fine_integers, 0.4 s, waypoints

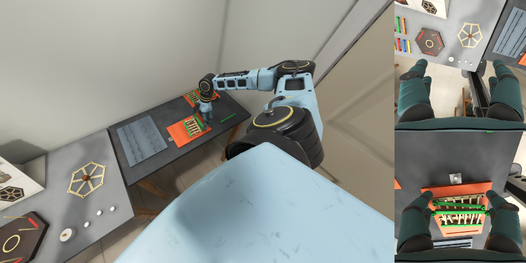R 404 -412 848, -1 15 -99, -95 31 5, 95, tips 19 -57 133, 19 54 133, -19 66 130, -19 -66 130. L 533 249 1180, 0 0 -100, 0 -100 0, 112, tips 19 66 131, 19 -66 131, -19 -66 131, -19 66 131. Base. Head -47 57. Camera 102 -52 1431, 38 -40 -84, -73 -69 0
40431,-41236,84787,-17878,24753,1885,9539,1856,-5713,13271,1857,5446,13345,-1857,6597,13014,-1857,-6571,13008,53326,24856,118010,-31412,-6,30,11170,1857,6611,13104,1857,-6611,13102,-1857,-6611,13103,-1857,6615,13101,0,0,0,-8143,9866

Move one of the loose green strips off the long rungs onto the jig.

41199,-39136,86287,-17990,24785,1752,9490,1856,-5689,13276,1857,5407,13353,-1857,5470,13343,-1857,-5425,13331,53270,24933,118023,-31424,-13,16,11170,1857,6611,13104,1857,-6611,13102,-1857,-6610,13103,-1857,6615,13100,5,-1,-3,-8126,9866
